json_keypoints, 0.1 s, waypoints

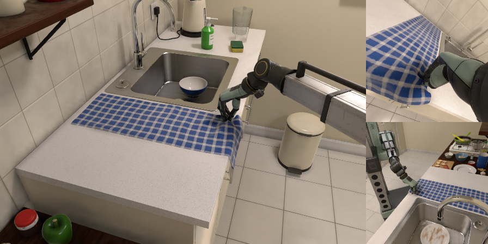R 133 -740 927, 2 -1 -100, 67 -74 2, 0, tips 16 38 125, 21 52 126, 4 52 126, -13 47 121. Camera 680 -18 1564, -36 -72 -60, -89 45 0
{"arm": {"points": [131.0, -738.4, 1047.1, 126.2, -732.4, 927.0, 139.6, -747.2, 927.3], "thumb": [15.9, 38.1, 125.1], "index": [20.8, 51.9, 125.9], "middle": [4.2, 52.5, 125.8], "ring": [-12.8, 47.2, 121.2]}}

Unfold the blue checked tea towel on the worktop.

{"arm": {"points": [139.7, -739.0, 1054.5, 133.8, -732.8, 934.3, 147.3, -747.6, 934.6], "thumb": [19.8, 75.5, 105.4], "index": [19.2, 30.0, 115.0], "middle": [4.9, 40.5, 119.9], "ring": [-12.7, 48.0, 121.6]}}
